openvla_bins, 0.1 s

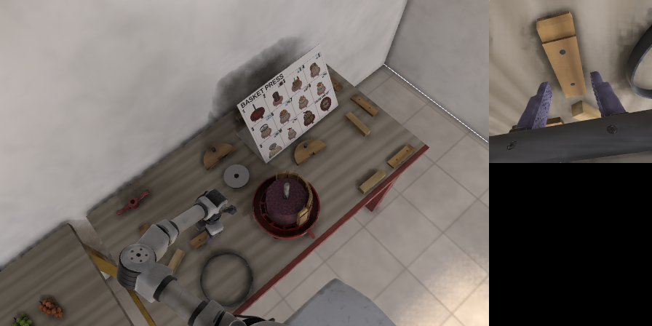R -148 262 1430, -23 61 75, 58 71 -40, 51. Base. Camera 2147, -8 -44 -90

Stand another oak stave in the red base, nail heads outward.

128 130 132 128 128 128 118 128 128 128
